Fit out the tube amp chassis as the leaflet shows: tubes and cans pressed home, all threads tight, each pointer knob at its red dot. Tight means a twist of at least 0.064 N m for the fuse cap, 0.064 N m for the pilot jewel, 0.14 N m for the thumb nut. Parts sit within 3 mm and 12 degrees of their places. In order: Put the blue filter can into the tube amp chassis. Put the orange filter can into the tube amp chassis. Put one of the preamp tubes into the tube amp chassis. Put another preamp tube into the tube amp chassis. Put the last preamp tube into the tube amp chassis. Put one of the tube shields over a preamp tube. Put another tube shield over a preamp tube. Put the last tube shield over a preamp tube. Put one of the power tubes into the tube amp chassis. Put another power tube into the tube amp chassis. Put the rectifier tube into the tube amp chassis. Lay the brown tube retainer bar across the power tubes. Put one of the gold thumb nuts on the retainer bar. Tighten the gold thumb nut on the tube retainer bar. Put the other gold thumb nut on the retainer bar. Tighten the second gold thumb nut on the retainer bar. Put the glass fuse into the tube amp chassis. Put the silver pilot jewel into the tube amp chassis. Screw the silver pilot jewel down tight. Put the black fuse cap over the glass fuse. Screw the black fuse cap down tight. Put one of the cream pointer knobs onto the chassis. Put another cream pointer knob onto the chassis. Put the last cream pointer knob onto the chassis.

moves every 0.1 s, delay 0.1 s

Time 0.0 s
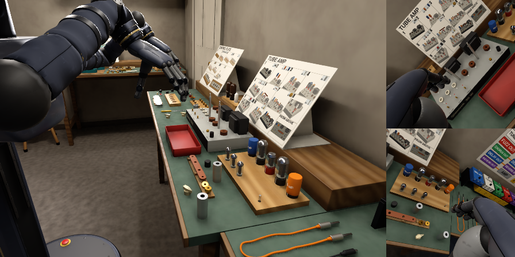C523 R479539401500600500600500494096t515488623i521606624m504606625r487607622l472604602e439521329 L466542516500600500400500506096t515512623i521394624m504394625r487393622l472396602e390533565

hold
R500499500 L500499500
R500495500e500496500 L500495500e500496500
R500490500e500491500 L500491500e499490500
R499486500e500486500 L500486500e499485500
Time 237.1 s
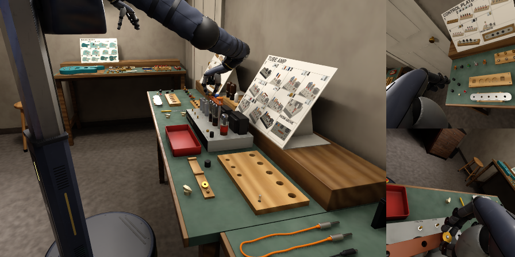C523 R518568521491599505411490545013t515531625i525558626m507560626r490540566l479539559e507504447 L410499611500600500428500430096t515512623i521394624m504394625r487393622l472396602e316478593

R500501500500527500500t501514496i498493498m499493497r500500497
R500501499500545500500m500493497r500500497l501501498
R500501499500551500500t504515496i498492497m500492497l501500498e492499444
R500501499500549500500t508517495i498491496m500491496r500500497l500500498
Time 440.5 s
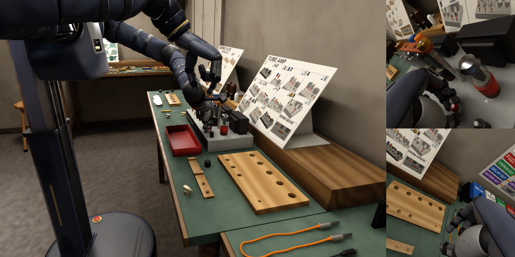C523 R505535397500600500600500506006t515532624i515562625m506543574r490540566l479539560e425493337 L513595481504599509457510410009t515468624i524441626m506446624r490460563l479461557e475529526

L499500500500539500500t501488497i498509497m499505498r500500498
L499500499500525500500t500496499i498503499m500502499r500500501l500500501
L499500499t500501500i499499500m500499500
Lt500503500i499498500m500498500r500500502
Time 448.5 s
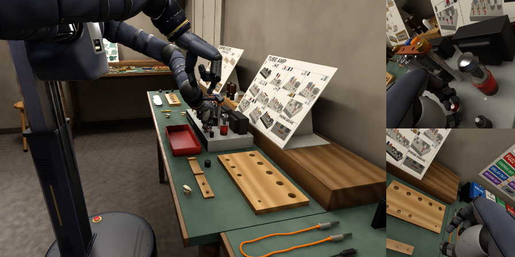C523 R506535397500600500600500506006t515532624i515562625m506543574r490540566l479539560e425493337 L513595481505599509450511414010t516468624i524441626m506445625r490460558l479460553e475528526

L499500500500539500500t501489497i498508498m500505498e501493536
L499500499500525500500t500496499i499503499m500501499l500500501
L499500499t500501500i500500499m500499500r500500501l500501501
Lt500503500i500498499m500498500
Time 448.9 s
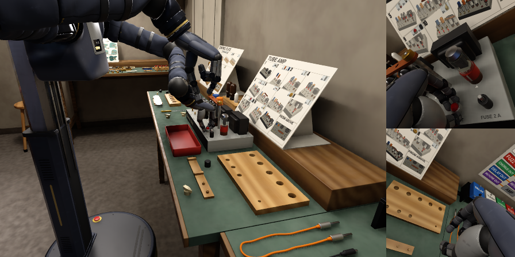C523 R506535397500600500600500506006t515532624i515562625m506543574r490540566l479539560e425493337 L513595481509599506417511445011t516468624i524440626m505445625r490459558l478460552e476525539

Lt500504500i500497500m500497500
Lt500505500i500497500m500496500
Lt500506501i500492500m501487500r500500502l500500502
Lt499503501i500494500m501486500l501500504
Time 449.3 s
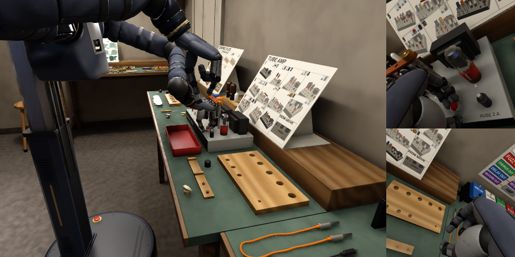C523 R505535397500600500600500506006t515532624i515562625m506543574r490540566l479539560e425493337 L513595481509599506417511445019t516473624i524436626m505441625r490459558l478460553e476525540

Li500496500r499499504l501501503
Lt499501500m500498500r499500504l501501503
L500500500500497500500l500500502
L500501500500483500500t500502500r500500502l500500502
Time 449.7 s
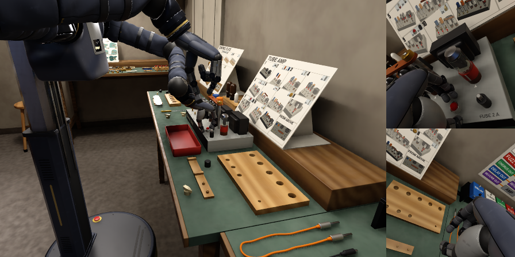C523 R505535397500600500600500506006t515532624i515562625m506543574r490540566l479539560e425493337 L513595480509599506417511445029t515474624i524431626m506429625r490459563l479461557e476525540

L501501500499467500500m500501500r500500502
L501500499500459500500t500501500l500500502e494515465
L501500499501458500500r500500502
L501500499501458500500e494507462
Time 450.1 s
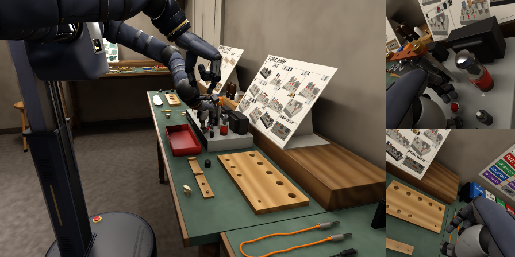C523 R505535397500600500600500506006t515532624i515562625m506543574r490540566l479539560e425493337 L513595480505599509452510413030t515476624i524431626m506431625r490459565l478461559e474530530

L500501500500458500500e498495463
L500500501500458500500t501500500e501486464
L501500501500460500500t501497500i500505500m500504500e499486467
L501500500500475500500t501496500i500506500m500505500
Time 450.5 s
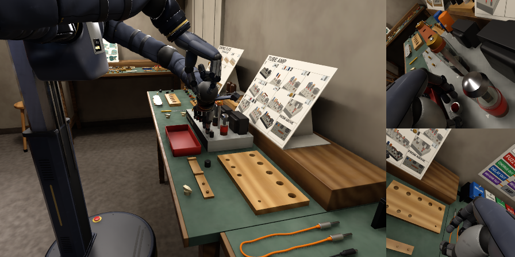C523 R505535397500600500600500506006t515532624i515562625m506543574r490540566l479539560e425493337 L513595481499599510512510401029t514475624i524431626m506431625r490459566l478461560e473529514

Lt501496500i500506500m500505500
L500500501500499500500t500496500i500506500m500505500
Lt500497500i500506500m500505500
Lt500497500i500506500m500505500
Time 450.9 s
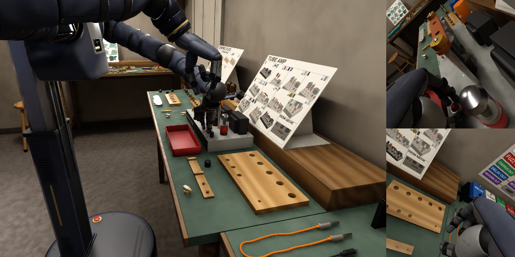C523 R505535397500600500600500506006t515532624i515562625m506543574r490540566l479539560e425493337 L513595480497599510527510404018t515471624i524439626m506437625r490459566l478461560e472527509

Lt500501500i500507499m500505500
Li499502499m500505500
L500500500500503500500m500505500
L500500500500518500500m500505500
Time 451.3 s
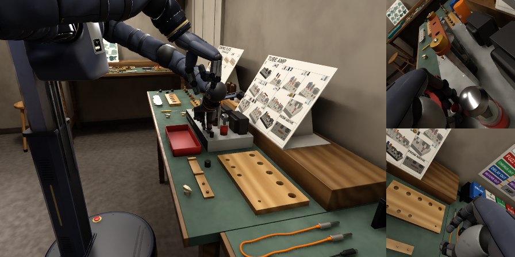C523 R506535397500600500600500506006t515532624i515562625m506543574r490540566l479539560e425493337 L513595481497599510527510404014t515471624i524441626m506443626r490459566l478461560e472527509

L500500500500533500500t500497499i499503499m500501499
L499500500500541500500t501490498i499507498m500504497r500500498l501500498
L499500500500543500500t501484496i499510497m500506496r500500497e502507536
L500500500500543500500t501484495i498511496m500507496l501500497
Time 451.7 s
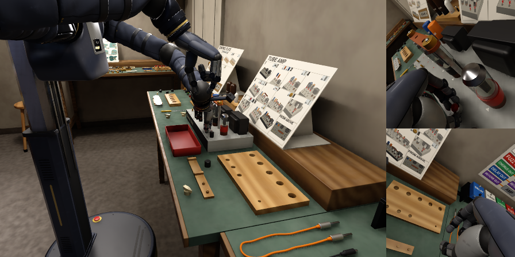C523 R505535397500600500600500506006t515532624i515562625m506543574r490540566l479539560e425493337 L513595481502599510479511403011t515469624i524441626m506445625r490459565l479461559e475527518

L500500500500542500500i498512496m499507496r500500497l501500497
L500500500500542500500r500500497
L499499499499539500500t502489497i498509497m500506498r500500498e501492537
L499499499499525500500t501497499i499503499m500501500r500500501l500500501
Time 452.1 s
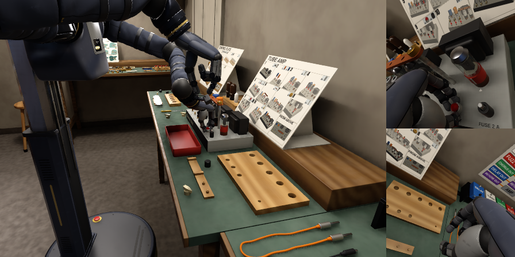C523 R505535397500600500600500506006t515532624i515562625m506543574r490540566l479539560e425493337 L513595481508599507426511434009t514467623i525441626m505446624r490459561l479461556e476526534

Lt500501501i499499500m501499501
Lt500503500i500498500m500497500
L499500498t500504500i500497500m501496500r500500501
Lt500505499i500497499m500496499
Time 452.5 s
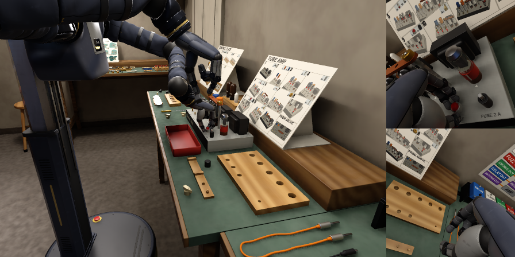C523 R505535397500600500600500506006t515532624i515562625m506543574r490540566l479539560e425493337 L513595481509599506417510446014t514469624i525438626m506443625r490459563l479461557e475525540

Lt500506501i500492499m500488500r500500502l500500501
Lt501503501i499493499m500487500r500500502l500500502
Lt501502501i499496500m500489500r500500502
Lm500498500
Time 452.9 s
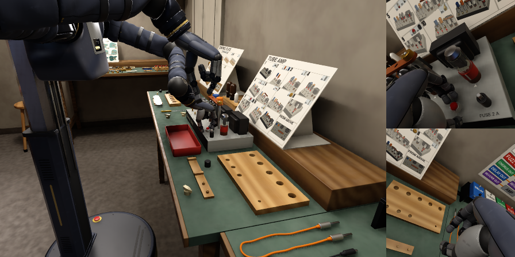C523 R505535397500600500600500506006t515532624i515562625m506543574r490540566l479539560e425493337 L513595480509599505417510445030t514475624i524430625m506430625r490460565l479461558e475525540

Li500501500m500502500r500500501l500500501
hold
hold
hold
L501500500500483500500
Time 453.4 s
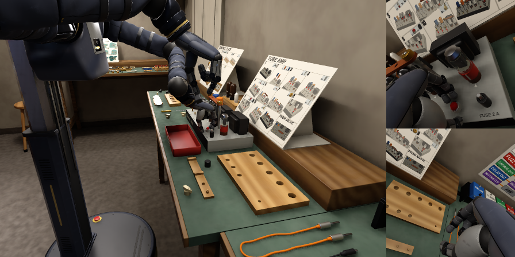C523 R505535397500600500600500506006t515532624i515562625m506543574r490540566l479539560e425493337 L513595481509599505417510445030t515476625i524431625m506431625r490460566l478461559e475525540

L502500500500465500500
L502500499501458500500e495515461
L502500499501457500500t503496499
L502500499500456499500e494507462
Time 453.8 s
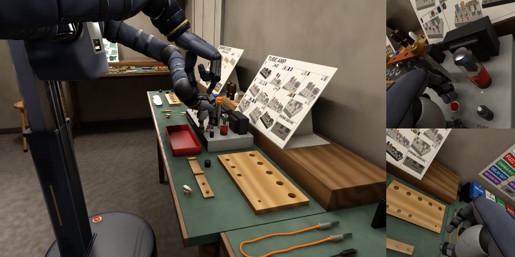C523 R505535397500600500600500506006t515532624i515562625m506543574r490540566l479539560e425493337 L513595481505600508445510417033t511479625i524431625m506431625r490460566l478461560e474530530

L503500501500456499500t508493499e498495462
L504500501501457499500t512493500e500486462
L505499501501460499500t513492500i500504500m500504500e499485465
L507498501500473499500t514493501i500505500
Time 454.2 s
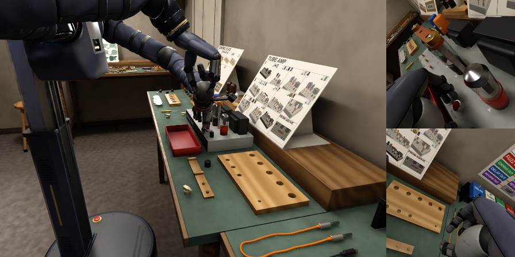C523 R505535397500600500600500506006t515532624i515562625m506543574r490540566l479539560e425493337 L512595480499599510503511401032t502477623i524431625m506431625r490460566l478461560e473529514

Lt515494502i500505500m500505500
Lt513496502i500505500m500505500
Lt502497500i500505500m500505500
Lt500496500i500505500m500505500
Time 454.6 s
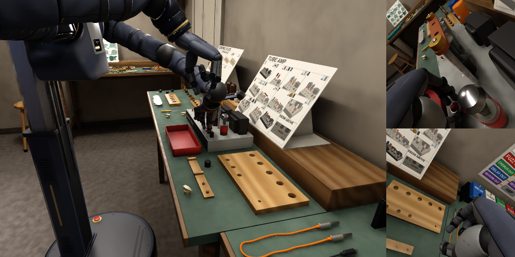C523 R506535397500600500600500506006t515532624i515562625m506543574r490540566l479539560e425493337 L514595480497599510526511404018t515470624i524437625m506436625r490460566l478461560e472527508

Lt501500500i500505500m500505500
Li500505500m500505500
L500501501500503500500t500501500i499500500m500505500
L499501500500517500500t500492498i499503499m500502499
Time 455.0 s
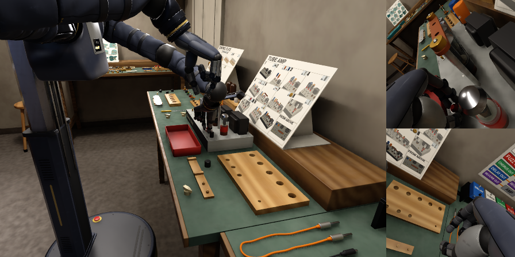C523 R505535397500600500600500506006t515532624i515562625m506543574r490540566l479539560e425493337 L514595480497599510526511404014t515470625i524441626m506442626r490460566l478461560e472527508

L499500500500533500500t501485496i498506498m500503498r500500497l501499498
L499500500500541500500t501480494i498510496m499505496e506501534
L499501500500542500500t501482494m499506496r500500497l501499497e502507536
L499500501500542500500i498511496m499507496r500500497l501500497e501506537
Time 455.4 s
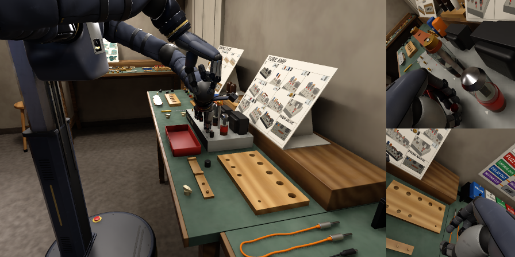C523 R505535397500600500600500506006t515532624i515562625m506543574r490540566l479539560e425493337 L514595480501599510486511401011t515468624i524441626m506443625r490460564l479460558e474527518

L499500501500542500500m500507497
L499500501500542500500t501484495r500500497l500500498
L499499501500539500500t501488496i499509497m500505498
L499499500500525500500t500496499i500503499m500502499r500500501l500499500
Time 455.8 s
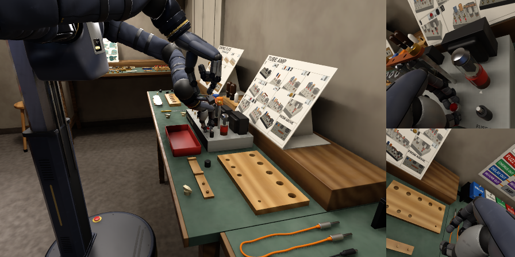C523 R505535397500600500600500506006t515532624i515562625m506543574r490540566l479539560e425493337 L513595481507599508431511428010t515467624i524440626m506443625r490460561l479460555e475527534

L499500500t500501500i500499500m500499500l500500501
Lt500502500i499498500m500498500
Lt500503500i499497500m500497500
Lt500504500i499496500m500496500
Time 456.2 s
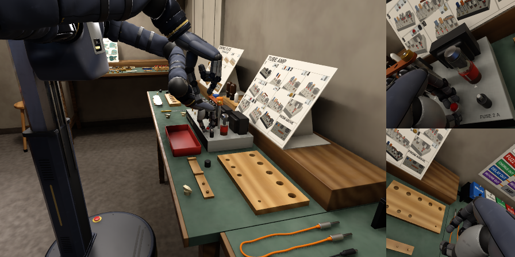C523 R506535397500600500600500506006t515532624i515562625m506543574r490540566l479539560e425493337 L513595481509599506417511445014t515469624i524438626m506441625r490460562l479460555e476524539

Lt500506500i500492499m500491500r500500502l500500502
Li500494499m500491500l501501502
Lt500505500m500494500r500500502l501501503
Lr500500502l500500502
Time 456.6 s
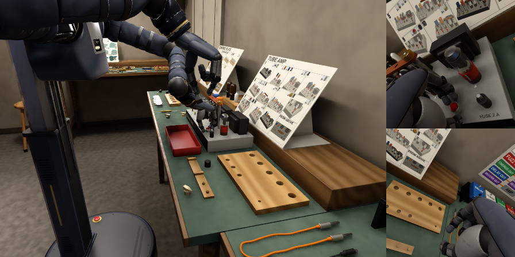C523 R505535397500600500600500506006t515532624i515562625m506543574r490540566l479539560e425493337 L513595481509599506417511445026t515473624i524431625m506433625r490460563l479460557e476525539

L500500500500497500500r500500502
L500500500500483500500i500501500l500500501
L501500500500467500500
L501500499500459500500
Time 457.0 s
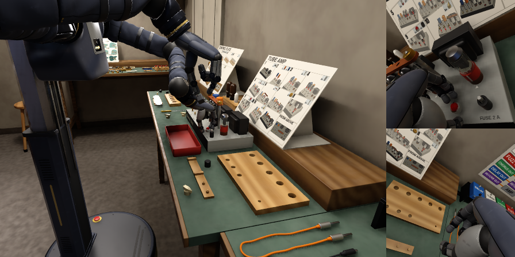C523 R505535397500600500600500506006t515532624i515562625m506543574r490540566l479539560e425493337 L513595481508599507423510437030t515476624i524431625m506431625r490460565l479461559e475526537

L501500498500458500500
L500500499500458500500t500499500e495506463
L500500500500458500500e499493463
L501500501501458500500e500486463
